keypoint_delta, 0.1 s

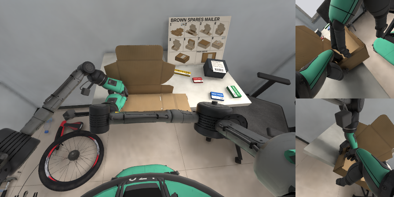R -140 449 266, 0 99 14, -1 -14 99, 80, tips 15 -1 124, 21 94 125, 4 94 125, -12 95 121, -28 96 107. L -148 499 361, 0 100 0, -100 0 0, 3, tips 16 -40 122, 21 -58 125, 4 -58 124, -13 -58 120, -27 -58 109. Base. Head -5 48. Camera 535, 1 80 60, 100 -1 0

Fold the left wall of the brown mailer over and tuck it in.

R500513500500501495501500504t500500500i500500500m500500500r500500500l500500501 L500500500505500500496500500t504469484i499521490m501510495r500501500l500500500 B500500500
